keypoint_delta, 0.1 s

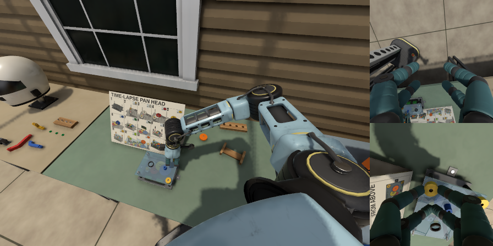R -63 589 294, -11 99 -2, 7 -1 -100, 17, tips 19 -17 130, 19 16 131, -19 6 128, -19 -4 127. L -500 303 -155, 0 100 0, -91 0 42, 40, tips 19 28 131, 19 -28 131, -19 -28 131, -19 27 131. Base. Head -30 48. Camera 675, 0 74 67, 100 0 0

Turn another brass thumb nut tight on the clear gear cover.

R500499503516500499490501534t500514494i499472486m500483490r500517490 L500500500496500503504500499t500500500i500500500m500500500r500501500 B500500500
